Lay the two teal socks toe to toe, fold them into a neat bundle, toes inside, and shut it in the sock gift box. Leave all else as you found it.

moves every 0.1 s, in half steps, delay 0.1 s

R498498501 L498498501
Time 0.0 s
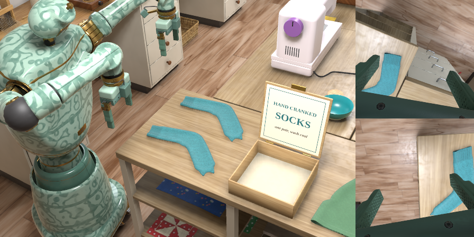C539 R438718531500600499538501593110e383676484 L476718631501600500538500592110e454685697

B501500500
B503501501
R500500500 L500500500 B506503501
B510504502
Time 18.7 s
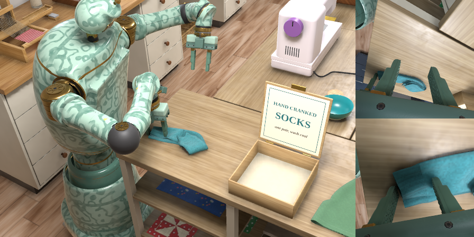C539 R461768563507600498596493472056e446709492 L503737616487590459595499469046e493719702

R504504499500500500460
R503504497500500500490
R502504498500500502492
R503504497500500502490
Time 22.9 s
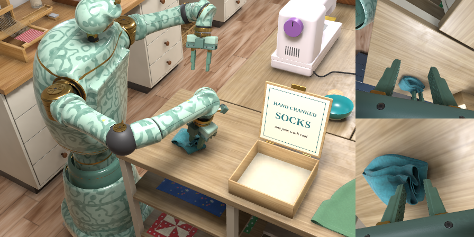C539 R497761540481596520568528432030e445709491 L503737616487590459595499469046e493719702

R525496474498496498500
R517476482489480488500
R507458494483462477500
R500450502478454472500
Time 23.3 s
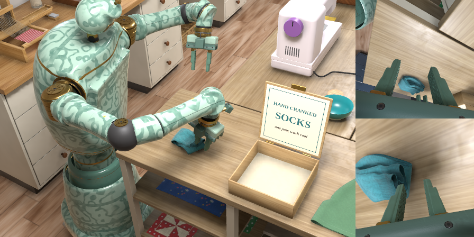C539 R501757536486599511579517441030e446703492 L503737616487590459595500469046e493719702

R499450504477452470500
R490458512478450474500
R480468523477448478500
R473478526477448487500
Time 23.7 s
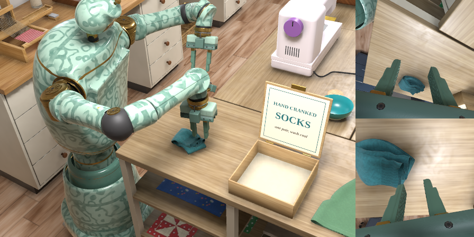C539 R499748539506599492596492475030e443694492 L503737616487590459595500469046e493719702

R471486527476448495500
R467492529477446499500
R464494534475444499500
R461498537475444499500
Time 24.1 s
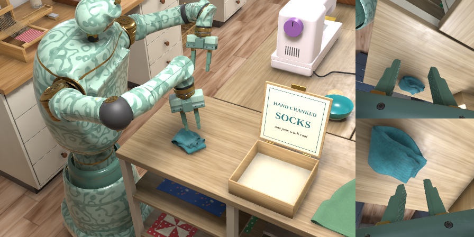C539 R493746545516596478598488517030e444686496 L503737616487590459595500469046e493719702

R457500540475446499500
R458500542475446499500e513476532
R458500542475446499500
R463500538478452501500
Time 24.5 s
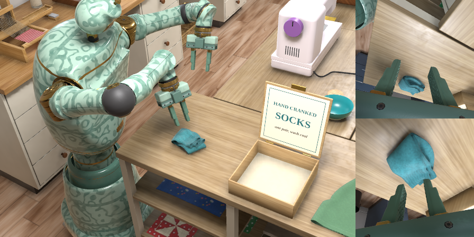C539 R484747554528591469582494557030e446680503 L503737616487590459595500469046e493719702

R468500533482460500500
R480500521490476500500
hold
hold
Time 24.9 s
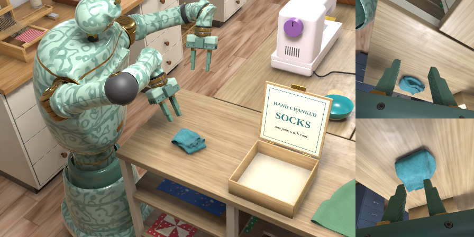C539 R479747558534588467569500572030e448677508 L503737616487590459595499469046e493719702

hold
R514510487500500500540
R527522474500500500540
R538532465502500500540
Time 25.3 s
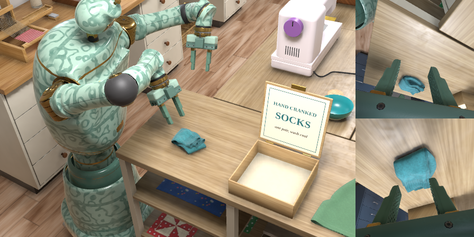C539 R482749556534588467569500572070e447679506 L503737616487590459595499469046e493719702

R540540465502500500540
R535550470
R524558477
R513556485
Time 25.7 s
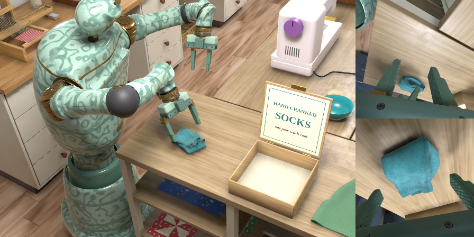C539 R490760549534588468569500572110e448686502 L503737616487590459595499469046e493719702

R507546492
R502526498
hold
hold
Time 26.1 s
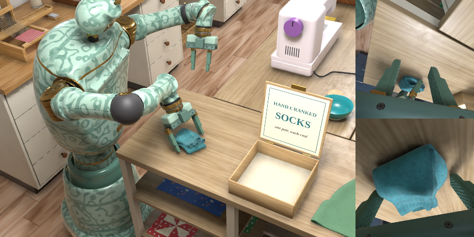C539 R491766548534588468569500572110e450690502 L503737616487590459595499469046e493719702

hold
R500500500500500500460
R502500498500500500460
R503498497500500500460
R503498497500500500490
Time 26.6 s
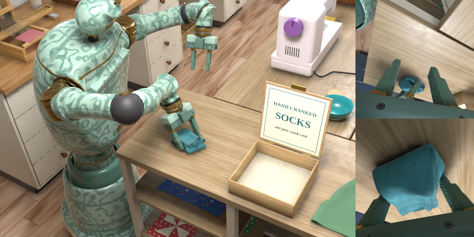C539 R491766548534588468569500572056e450690501 L503737616487590459595499469046e493719702

R502498498500500500490
R501500496500500500490
R502498498500500500490
R500498500500500500490
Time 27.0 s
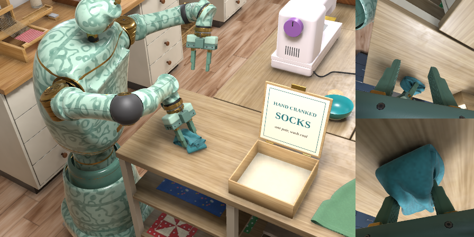C539 R492766547534588468569500572049e449690501 L503737616487590459595499469046e493719702

R500498500500500500490
R500500500500500500490
R498500500500500500490
R498500500500500500490
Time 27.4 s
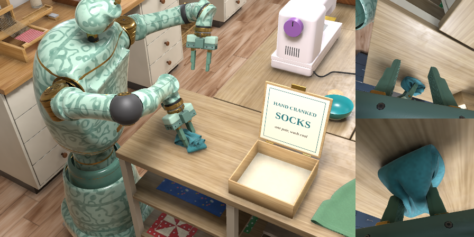C539 R492766547534588468569500572029e449690501 L503737616487590459595499469046e493719702

R500498500500500500490
R500498500500500500490
hold
hold
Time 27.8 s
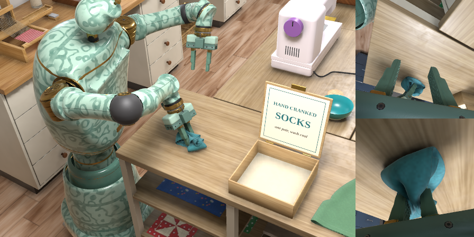C539 R492766547533589468569500572015e449690501 L503737616487590459595499469046e493719702

R498476500
R498448500
R500420500
R505406495e472452494
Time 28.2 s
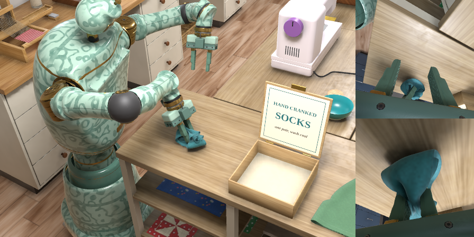C539 R492759547534589468569500572015e447684501 L503737616487590459595500469046e493719702

R530416475500500500500e473466489
R560438455500496498500
R579462440500494498500
R586480433498490498500
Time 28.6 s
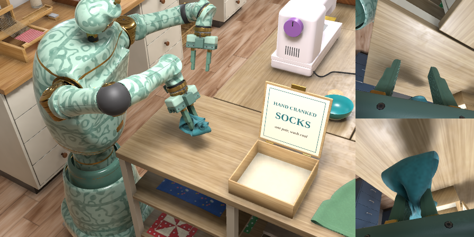C539 R501743540534589469568500573015e442679498 L503737616487590459595499469046e493719702

R587492430497490497500
R587498430497490497500
R587500430497490497500
R588500432497490497500
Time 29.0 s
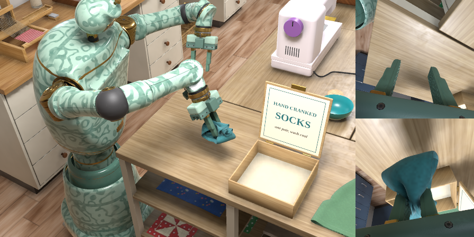C539 R520741525537588470563500578015e443683497 L503737616487590459595499469046e493719702

R590500432497492497500
R588500432499492496500
R588504432499488496500
R588512432497488495500
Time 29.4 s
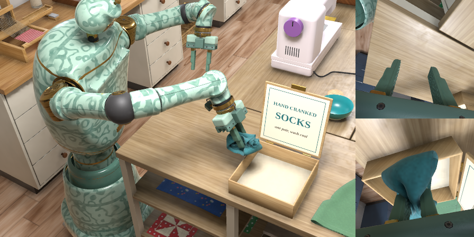C539 R539741510540588473557500582015e450690501 L503737616487590459595499469046e493719702

R576526443497492495500
R565538451497494497500
R546556466
R521580485
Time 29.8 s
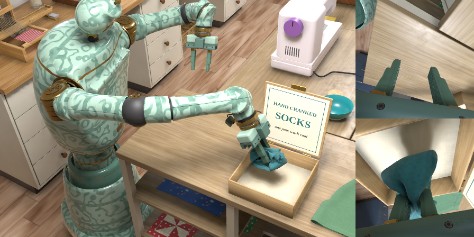C539 R555747498542587475553499585015e459702513 L503737616487591459595499469046e493719702

R505584497
R498570500
R498542502
R498518502
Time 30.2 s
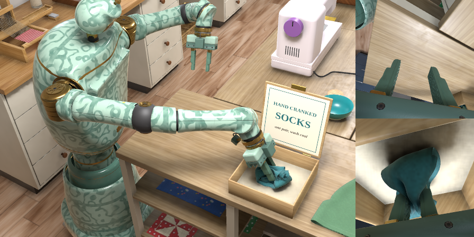C539 R556763497543586474553499585015e460710513 L503737616487590459595499469046e493719702

hold
hold
R497490503500500500540
R495480503498500500540
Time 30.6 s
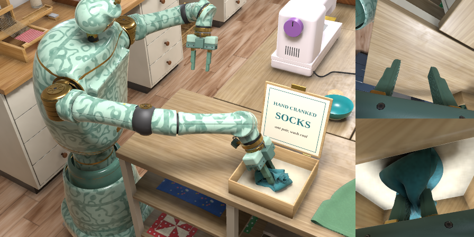C539 R556764498543586474553499585015e460710513 L503737616487590459595499469046e493719702

R493464504498500500540
R489452506500500500540
R484436512500500502540
R473428518
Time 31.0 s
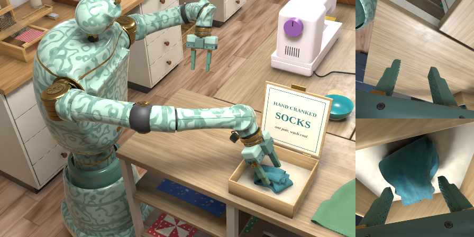C539 R554756499543586473553500585099e458703510 L503737616487590459595500469046e493719702

R453428530
R433434541
R422446547e446448446
R417458552e449458454
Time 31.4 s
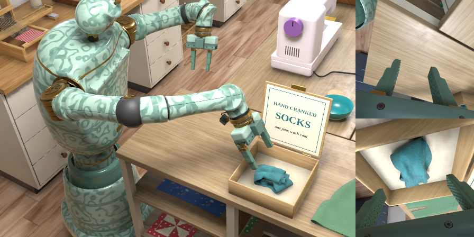C539 R544741506543586473553501585100e448690499 L503737616487590459595500469046e493719702

R424468547502500502500e456460466
R433474541e464468477
R446478534e475474487
R457484528
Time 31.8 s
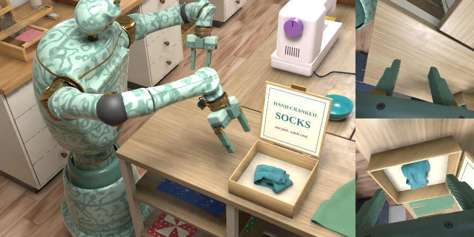C539 R528735515543586473553500585100e440683494 L503737616487590459595500469046e493719702

R477490515
hold
R498500500
hold
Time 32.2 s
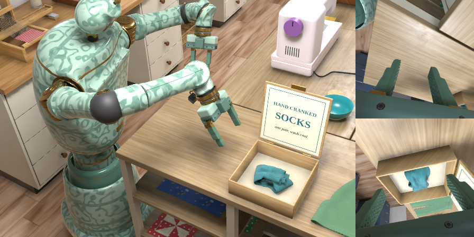C539 R524733518542587473553500585100e439681493 L503737616487590459595500469046e493719702

R499496504498500498460
R507476523489498488460
R515452544480498476460
R521432561473498467486
